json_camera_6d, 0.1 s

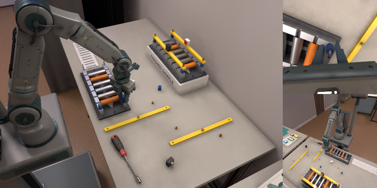R -84 21 1062, -1 69 72, 80 44 -41, 28. Base. Camera 843, 1 -69 -72
{"arm": {"position": [-0.084, 0.021, 1.062], "rotation": [0.606, -0.569, 0.556, 0.796, 0.443, -0.414], "gripper": 0.028}, "base": [0.000, 0.000, 0.000]}

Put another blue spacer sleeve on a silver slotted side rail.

{"arm": {"position": [-0.084, 0.014, 1.055], "rotation": [0.606, -0.569, 0.556, 0.796, 0.442, -0.414], "gripper": 0.028}, "base": [0.000, 0.000, 0.000]}
